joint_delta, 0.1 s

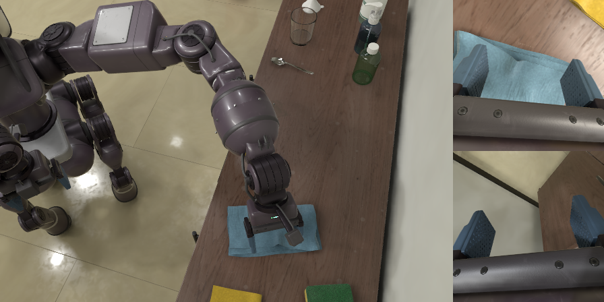R joints 135 35 -54 112 -83 113 -72, 587 75 956, 0 0 -100, 0 100 0, 94. L joints -36 130 79 65 -71 57 -9, 899 478 875, 43 -12 -89, -28 -96 -1, 90. Torso joints 10. Camera 1108 295 1691, -48 20 -85, 47 88 -5

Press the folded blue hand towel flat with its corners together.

L480529511399557511399500
